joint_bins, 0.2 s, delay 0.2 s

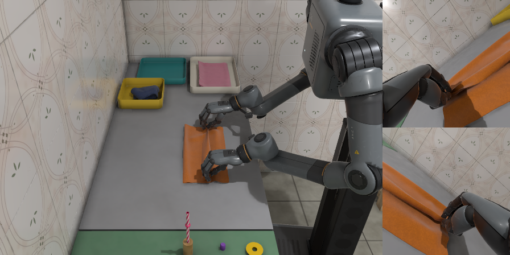R joints -22 27 -32 100 -57 -21 78, 446 -165 844, 41 5 -91, 90 11 41, 0, tips 17 44 121, 24 58 125, 6 57 123, -13 53 121. L joints -16 27 -49 100 -63 -49 94, 418 116 842, 40 5 -91, -91 -11 -41, 0, tips 17 -43 121, 24 -56 124, 6 -54 124, -13 -51 121. Torso joints 794. Base. Camera 379 1099 1734, 8 -81 -58, -99 -10 0

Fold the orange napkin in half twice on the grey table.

128 128 128 128 128 128 128 85 128 124 128 128 131 128 128 130 128 127 130 128 128 128 128 128 128 128 128 83 128 131 128 128 125 128 128 126 128 128 131 127 128 128 128 128
